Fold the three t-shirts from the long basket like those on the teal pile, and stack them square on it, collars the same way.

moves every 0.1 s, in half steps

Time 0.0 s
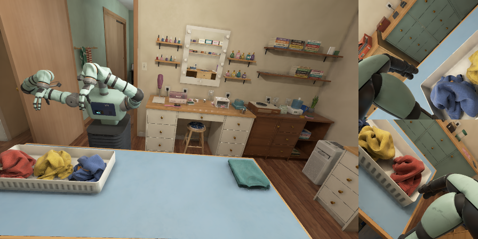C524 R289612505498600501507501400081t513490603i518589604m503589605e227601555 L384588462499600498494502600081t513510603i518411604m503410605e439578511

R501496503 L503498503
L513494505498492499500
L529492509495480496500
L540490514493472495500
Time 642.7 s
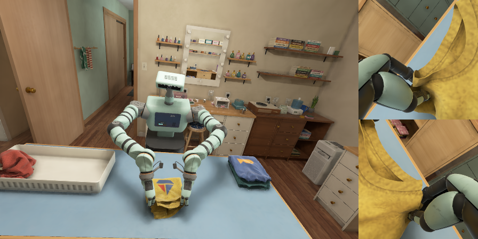C524 R484663384496600508532509406000t513538602i519547606m504544604e424612451 L527665384500600507509493599000t515463603i518452606m502460603e572605461

R498464510 L499460508
R498470510500502500500 L500468506500502500500
L500484506
L500494504
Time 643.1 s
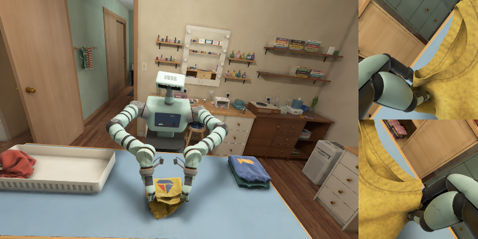C524 R484659385496600508531509405000t513538602i519547606m505544604e422609451 L526660385500600507510493599000t515463603i518452606m502460603e573602462

hold
R499496502
hold
hold
R500494504
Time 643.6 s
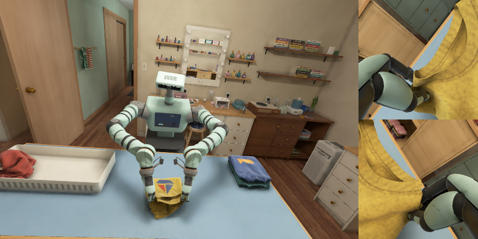C524 R484659385496600508531509405000t513538602i519547606m505544604e422609451 L527660385500600507510493599000t515463603i518452606m502460603e573602462

hold
hold
hold
R498482516507500503500 L498482516507502499500
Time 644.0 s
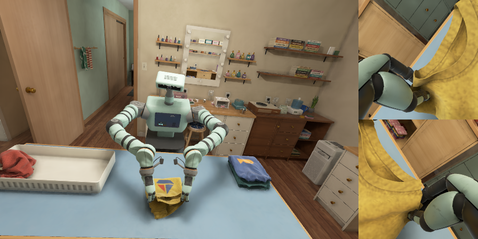C524 R484659385495599509531510406000t513538602i519547606m505544604e422609451 L527660385500600508510492599000t515463603i518452606m502460603e573602462

R496468531513500505500 L495468528513502499500
R497464535514500503500 L495464533515502500500
R497464535516500504500 L495466533516502498500
R495464533515502506500 L496464531516502498500
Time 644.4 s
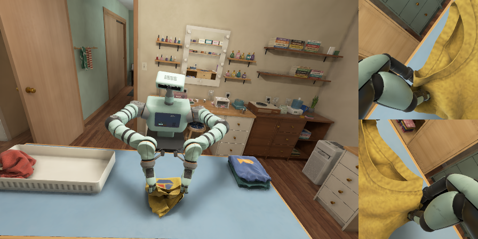C524 R483651393492598520530521407000t513538602i519547606m505544604e421604451 L526652392501598519512481597000t515463603i518452606m502460603e573598463

R494466530515502506500 L498466532516502498500
R495466533516500504500 L495466533516502498500
R497464533516500504500 L495466533516502498500
R495464533515500506500 L495464533516502498500
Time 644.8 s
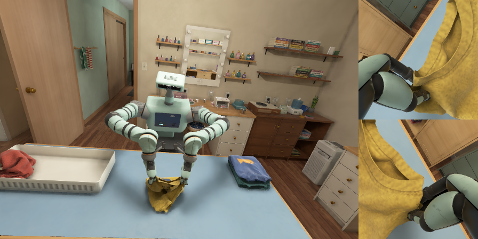C524 R482643400489594531529533410000t513538602i519547606m505544605e421598452 L525645399503595531513469594000t515463603i518451606m502461602e573593463

R494466530515500506500 L495466533514502497500
R496478520 L498478521509502499500i498530484
R499490508504500501500 L499492508m502507496
Lt504466477i498530483
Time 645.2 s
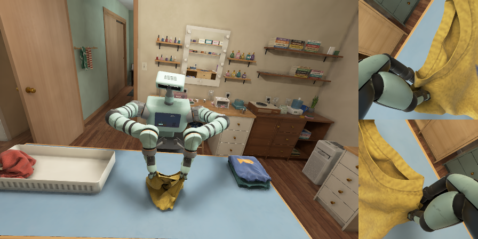C524 R481640403487592536528538412000t513538602i519547606m505544605e422595452 L524642403504593536514464592000t515463603i518452606m503461602e573590464

Lm502508496
Lt504465476m501508495
hold
R500498504
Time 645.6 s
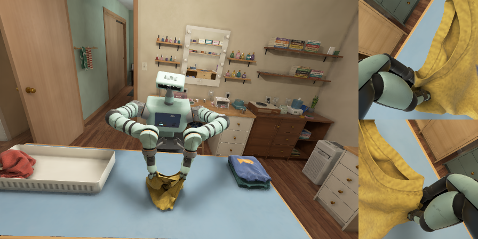C524 R481640403487592536528539412000t513538602i519547606m505544605e422595452 L524642403504593536514464592000t515463603i518452606m505460603e572590464

Lm500509494
hold
R499498502
hold
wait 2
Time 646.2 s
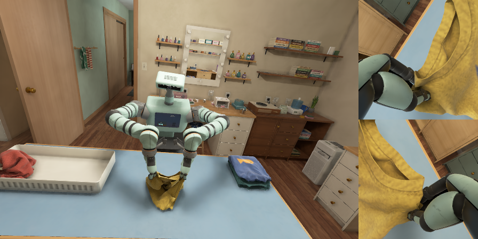C524 R481640403487592536528539412000t513538602i519547606m505544605e422595452 L524642403504593536514464592000t515463603i518452606m504461603e572590464

R498486516 L500486517
R496476531500502500500 L498476532
R496472537 L496472537e509476510
R498474538 L496472537
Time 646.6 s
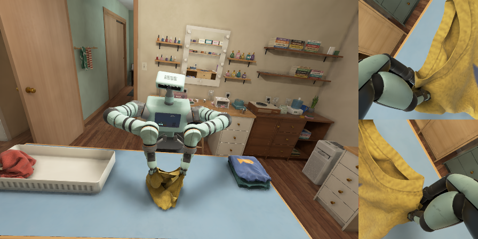C524 R481636408487592536527538412000t513538602i519547606m505544605e418592453 L524638408504593535514464592000t515463603i518452606m504461603e575587466

R497474535501502498500 L497472535500498500500
R495476533 L495476533
R497474533 L495474533
R497474535 L495472535
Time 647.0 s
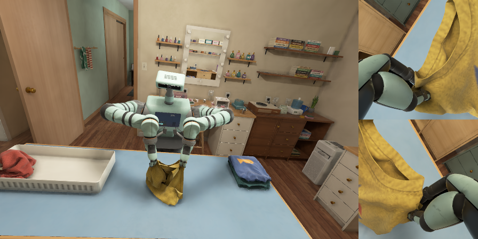C524 R480631415488593536527538411000t513538602i519547606m505544605e414588456 L523633415504594535513465593000t515463603i518452606m504461603e578582469

R497474535500502500500 L497472535
R497476533 L497474533
R498482521 L498482521
hold
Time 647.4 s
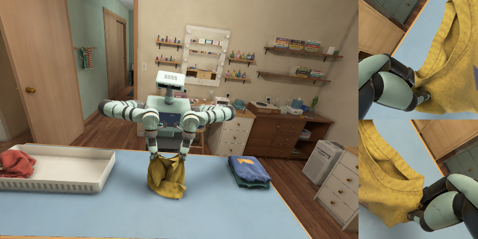C524 R480627422488593536526537411000t513538602i519547606m505544605e411584458 L522628421504594535513465593000t515463603i518452606m504461603e580578471

hold
hold
hold
L500496504
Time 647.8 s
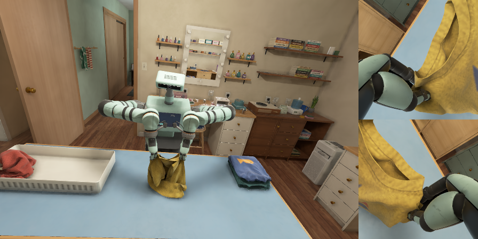C524 R480627421488592536526538411000t513538602i519547606m505544605e411584458 L522629421504593535513464593000t515463603i518452606m504461603e580578471

hold
hold
hold
hold
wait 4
